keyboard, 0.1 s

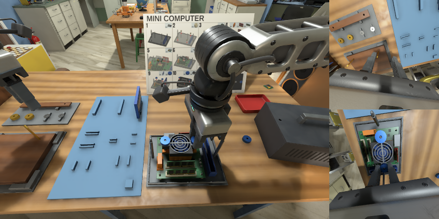R 76 290 193, -1 100 0, -15 0 99, 21. L -334 223 257, 0 100 -1, 87 0 -49, 44. Base. Head -6 45. Camera 370, 0 70 71, 100 0 0

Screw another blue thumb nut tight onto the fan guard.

R> e12 x21
